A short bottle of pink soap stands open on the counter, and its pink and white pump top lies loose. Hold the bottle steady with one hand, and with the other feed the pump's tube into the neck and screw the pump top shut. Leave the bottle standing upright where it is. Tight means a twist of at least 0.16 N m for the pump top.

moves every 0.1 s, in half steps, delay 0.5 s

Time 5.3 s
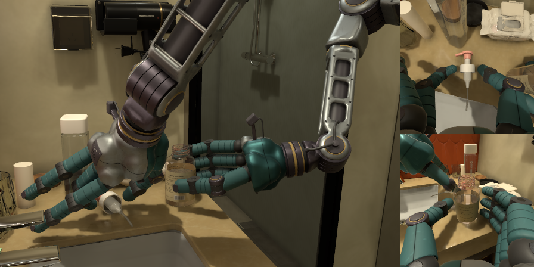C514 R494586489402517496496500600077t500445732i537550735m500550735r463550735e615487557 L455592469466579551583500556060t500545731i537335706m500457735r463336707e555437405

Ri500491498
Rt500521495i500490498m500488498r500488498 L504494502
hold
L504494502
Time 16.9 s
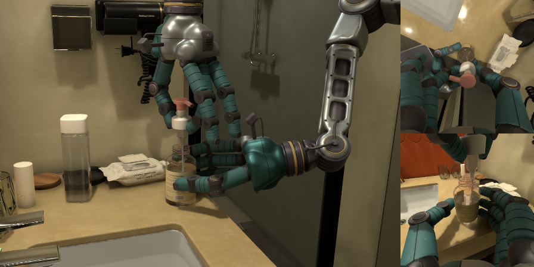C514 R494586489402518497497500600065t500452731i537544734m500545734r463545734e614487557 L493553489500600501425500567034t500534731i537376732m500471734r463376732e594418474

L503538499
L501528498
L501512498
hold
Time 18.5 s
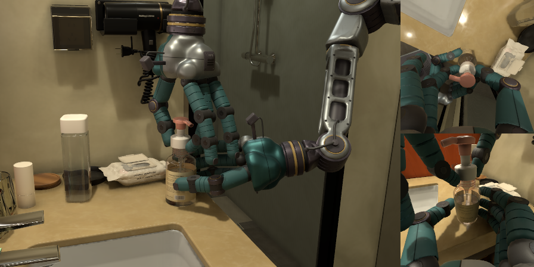C514 R494586489402518497497500600065t500452731i537544734m500545734r463545734e614487557 L492563486497600497425500567040t500536732i537376732m500468735r463376732e594422477

L505500502
L503504499
L503508499
L503496499
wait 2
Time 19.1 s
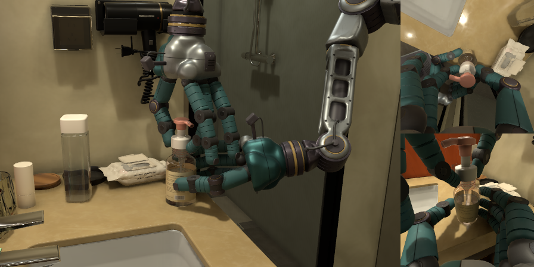C514 R494586489402518497497500600065t500452731i537544734m500545734r463545734e614487557 L492564487496600496425500567040t500536732i537376732m500468735r463376732e595423478

hold
hold
hold
hold
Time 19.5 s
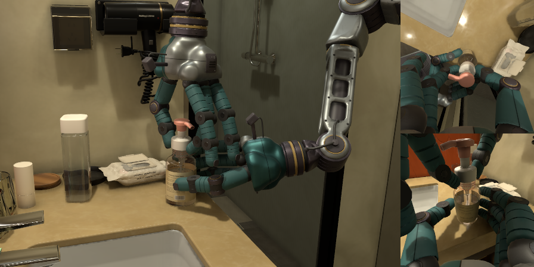C514 R494586489402518497497500600065t500452731i537544734m500545734r463545734e614487557 L493564487495600495425500567040t500536732i537376732m500468735r463376732e595423479

L500496500
L501494503
hold
hold
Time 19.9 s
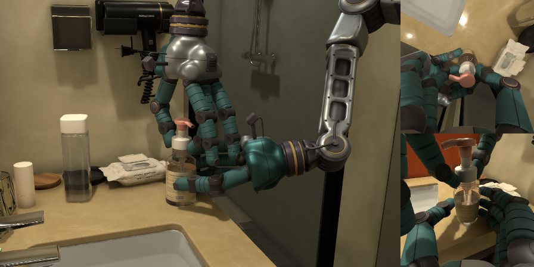C514 R494586489402518497497500600065t500452731i537544734m500545734r463545734e614487557 L493564487495600495425500567040t500536732i537376732m500468735r463376732e595423479

L501498498
L501500498
L503504499
L503508499
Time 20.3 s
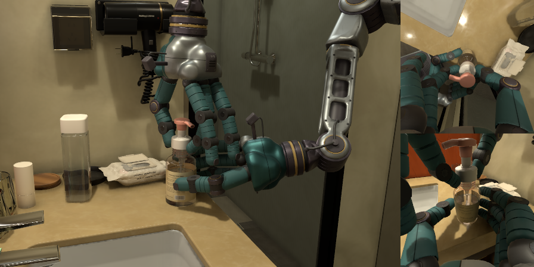C514 R494586489402518497497500600065t500452731i537544734m500545734r463545734e614487557 L492564487495600495425500567040t500536732i537376732m500468735r463376732e595423479

L503510499
L501508498
L501508498
L503508499
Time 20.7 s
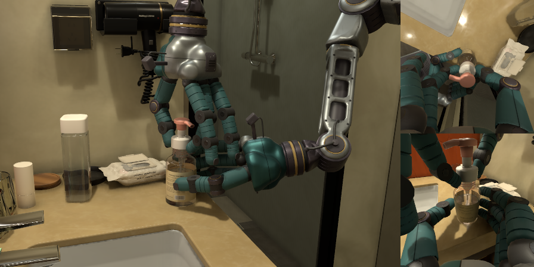C514 R494586489402518497497500600065t500452731i537544734m500545734r463545734e614487557 L492564487495600495425500567040t500536732i537376732m500468735r463376732e595423479

L503510499
L503496499
hold
hold
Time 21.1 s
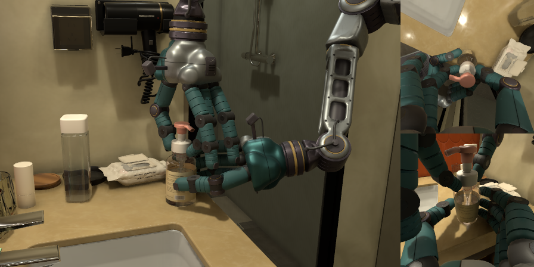C514 R494586489402518497497500600065t500452731i537544734m500545734r463545734e614487557 L492566487496600495425500567040t500536732i537376732m500468735r463376732e594425479

hold
hold
hold
hold
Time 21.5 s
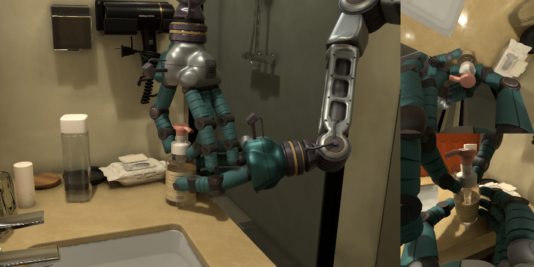C514 R494586489402518497497500600065t500452731i537544734m500545734r463545734e614487557 L492567487495600495425500567040t500536732i537376732m500468734r463376732e594425479

hold
hold
hold
hold
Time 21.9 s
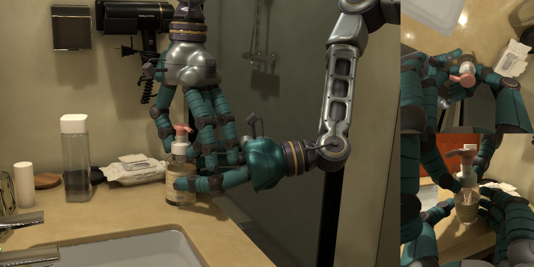C514 R494586489402518497497500600065t500452731i537544734m500545734r463545734e614487557 L492567487495600495425500567040t500536732i537376732m500468734r463376732e594425479

hold
hold
hold
hold
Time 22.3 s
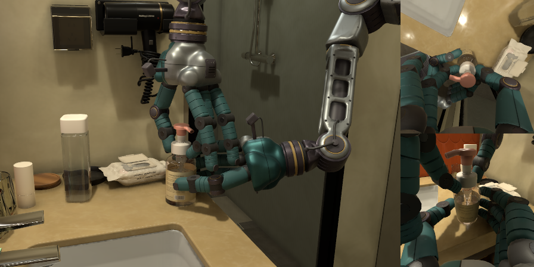C514 R494586489402518497497500600065t500452731i537544734m500545734r463545734e614487557 L492567487495600495425500567040t500536732i537376732m500468734r463376732e594425479

hold
hold
hold
hold
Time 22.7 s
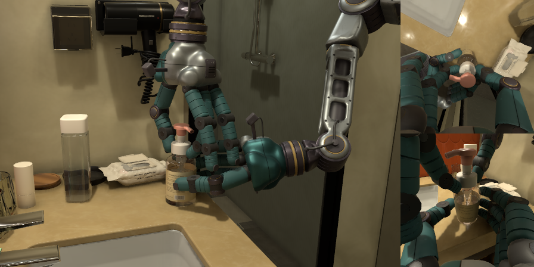C514 R494586489402518497497500600065t500452731i537544734m500545734r463545734e614487557 L492567487495600495425500567040t500536732i537376732m500468734r463376732e594425479

hold
hold
hold
hold
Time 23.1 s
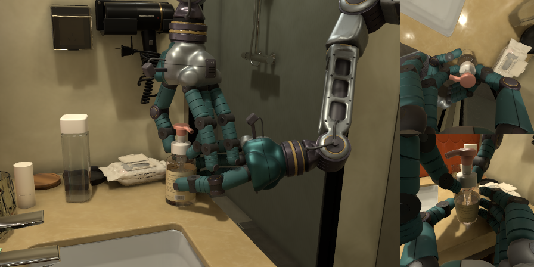C514 R494586489402518497497500600065t500452731i537544734m500545734r463545734e614487557 L492567487495600495425500567040t500536732i537376732m500468734r463376732e594425479

hold
hold
hold
hold
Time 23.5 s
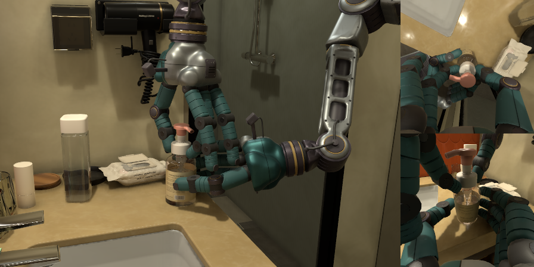C514 R494586489402518497497500600065t500452731i537544734m500545734r463545734e614487557 L492567487495600495425500567040t500536732i537376732m500468734r463376732e594425479

hold
hold
L503496499500522500500
L503496499500546500500
